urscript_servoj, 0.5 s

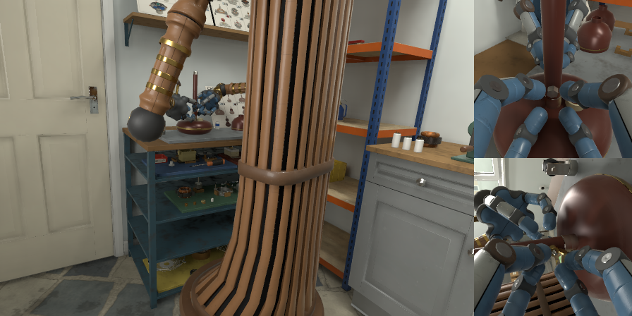R joints 61 57 -92 80 126 -86 127, 605 -193 991, -31 87 -38, -56 -49 -67, 14, tips 0 -16 179, 18 15 179, 0 17 179, -17 -10 179. L joints 79 22 -110 113 69 -45 86, 574 -108 978, 31 -90 -29, -60 -43 68, 27, tips 0 24 179, 25 0 179, 1 -22 178, -22 1 178. Torso joints 442. Base. Camera -639 834 1123, 66 -72 -24, -73 -69 6
servoj([1.0711, 1.0013, -1.6105, 1.3879, 2.1990, -1.4938, 2.2136]) # right
rq_move(237) # right
set_thumb([0.000, -0.016, 0.179]) # right
set_index([0.018, 0.015, 0.179]) # right
set_middle([0.000, 0.017, 0.179]) # right
set_ring([-0.017, -0.010, 0.179]) # right
servoj([1.3797, 0.3839, -1.9143, 1.9672, 1.2119, -0.7861, 1.5017]) # left
rq_move(220) # left
set_thumb([0.000, 0.024, 0.179]) # left
set_index([0.025, 0.000, 0.179]) # left
set_middle([0.001, -0.022, 0.178]) # left
set_ring([-0.022, 0.001, 0.178]) # left
set_torso([0.442])
set_base([0.000, 0.000, 0.0000])

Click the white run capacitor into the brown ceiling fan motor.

servoj([1.0752, 1.0264, -1.5812, 1.3530, 2.2200, -1.5476, 2.2055]) # right
rq_move(236) # right
set_thumb([0.000, -0.017, 0.179]) # right
set_index([0.017, 0.001, 0.179]) # right
set_ring([-0.017, 0.000, 0.179]) # right
servoj([1.4590, 0.4522, -1.9603, 2.0336, 1.2615, -0.7932, 1.5155]) # left
rq_move(217) # left
set_thumb([0.000, 0.024, 0.178]) # left
set_index([0.026, 0.000, 0.178]) # left
set_middle([0.000, -0.024, 0.178]) # left
set_ring([-0.024, 0.000, 0.179]) # left
set_base([0.000, 0.000, -0.0002])
